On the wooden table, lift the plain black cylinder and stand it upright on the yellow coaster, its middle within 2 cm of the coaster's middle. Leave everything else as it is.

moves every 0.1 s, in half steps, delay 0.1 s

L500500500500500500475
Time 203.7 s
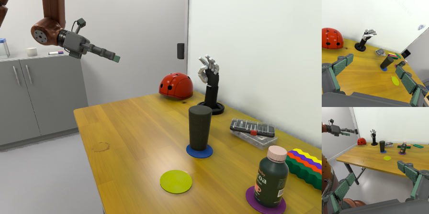C524 R419543303557538573582486444138e342590226 L457536449593538499510475404138e422432424

L512500490502502502500
L533502477504506506500e532504439
L559506458508510510500e546508393
L582512441511516516500e547508361
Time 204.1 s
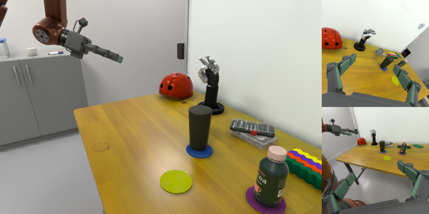C524 R419543303557538573582486444138e342590226 L461536446592540498508477403116e425432417

L594518429513522520500e531508351
R498498500 L599524423515526525500e519508351
L599530423517528527500
L601536423519528529500
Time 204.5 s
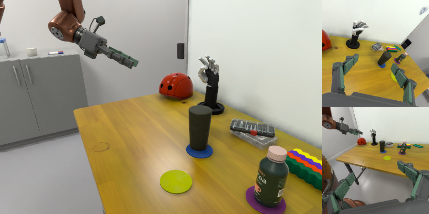C524 R419543303557538573582486444138e342590226 L477540435585551490497485401113e430434393

L599542425519528529500
L599546427519528529500
L596552429519528527500
L596556433519526525500
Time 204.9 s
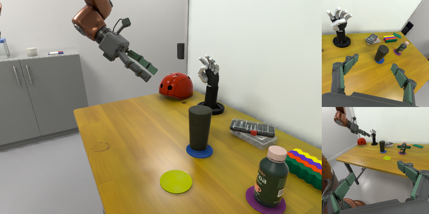C524 R419543303557538573582486444138e342590226 L493547422573566483482494402113e433441375

L592562439517524523500e543588409
L586566445513520518500e551614404
L574566454510514514500e551624410
L561560464e542614429
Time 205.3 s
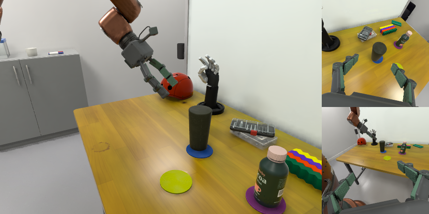C524 R419543303557538573582486444138e342590226 L508558413563575480471499404113e440457361

L543544479e528580455
L522524491e517548479
hold
hold
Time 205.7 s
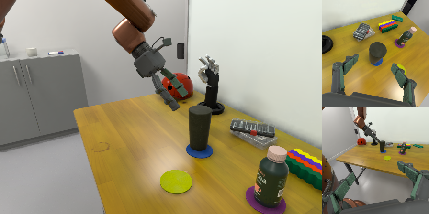C524 R419543303556538573582486444138e342590226 L513563410561577480470500405113e444467355

hold
hold
L502502498
L516520495e511538484
L532540489e521580471
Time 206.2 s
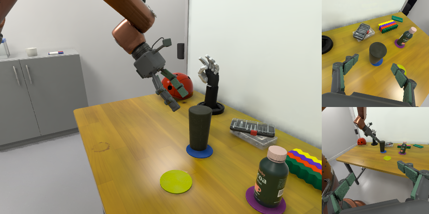C524 R419543303556538573582486444138e342590226 L513564410562576480470500405113e444468354

L549564482e525608463
L559574480e527620471
L559578478e523610479
L557574480500502498500e518592487
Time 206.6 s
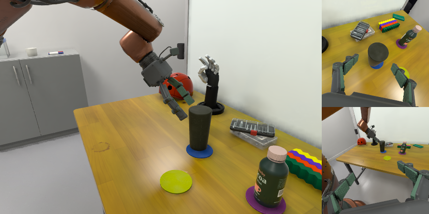C524 R419543303556538573582486444138e342590226 L521573407561577480470500405113e449486349

L551564482e514570494
L540550487e510558496
L524530493e504542494
Le500522494
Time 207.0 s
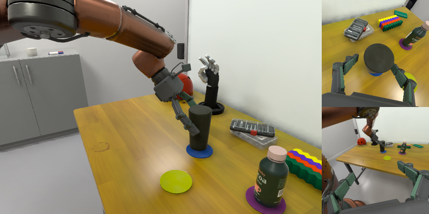C524 R419543303556538573582486444138e342590226 L529584405561576480469500405113e451497349

L504504498
hold
hold
hold
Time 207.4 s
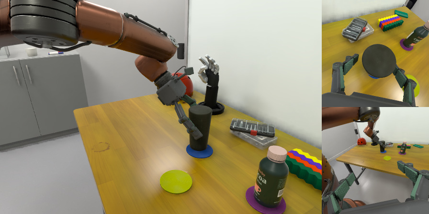C524 R419543303557538573582486444138e342590226 L530585404562576480469500405113e451498348

L498500500500500500460
L498500500500500500460
L498500500500500500460
L500498500500500500460
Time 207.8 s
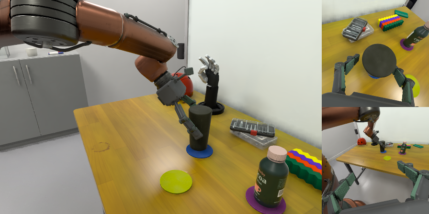C524 R419543303556538573582486444138e342590226 L530585404562576480469500405101e451498348

L500498500500500500460
L500498500500500500460
L500500500500500500460
L500500500500500500460
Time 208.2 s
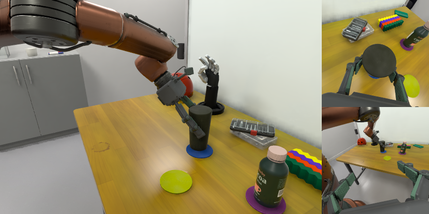C524 R419543303556538573582486444138e342590226 L530585404562576480469500405069e451498348

L500500500500500500490
L500500500500500500490
L500500500500500500490
hold
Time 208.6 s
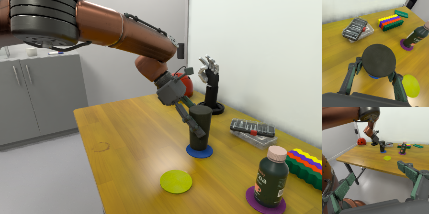C524 R419543303556538573582486444138e342590226 L530585404561576480469500405068e451498348

L498490500
L498472500
L496450494
L493432484
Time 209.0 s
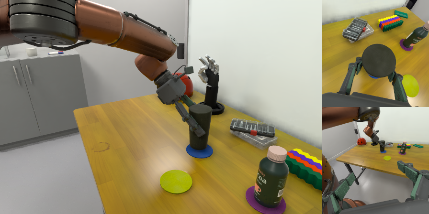C524 R419543303556538573582486444138e342590226 L530582404562576480469500405068e450496348

L489436480
L492456486
hold
hold
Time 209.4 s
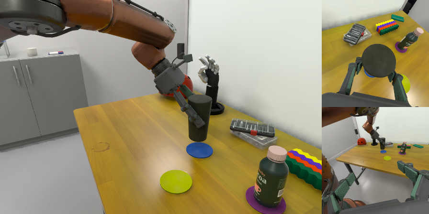C524 R419543303556538573582486444138e342590226 L528574402561576480469500405068e447492345

hold
hold
hold
hold
L487492480500502500500
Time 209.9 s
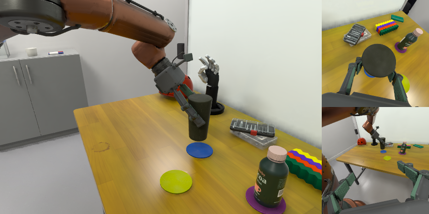C524 R419543303556538573582486444138e342590226 L529574402561576480469500405068e447491345

L476486455500508500500
L461480425500514500500
L449480406500520500500
L445486396500524500500e444484444
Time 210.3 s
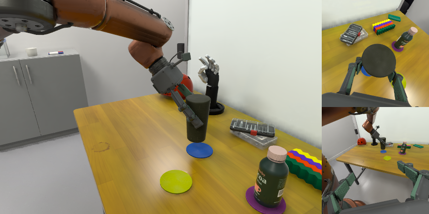C524 R419543303556538573582486444138e342590226 L525572394561576477464500407068e441490338

L442496392500528500500e442488444
L442508392500528500500
L444520394498526502500
L447536406498520502500
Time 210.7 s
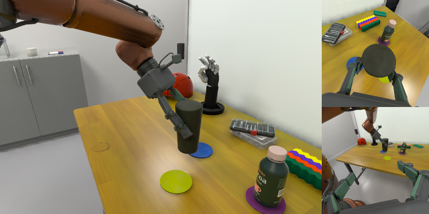C524 R419543303556538573582486444138e342590226 L515571377557576469451501413068e431489329

L457548420498516502500
L470556447
L483556471
L492548490
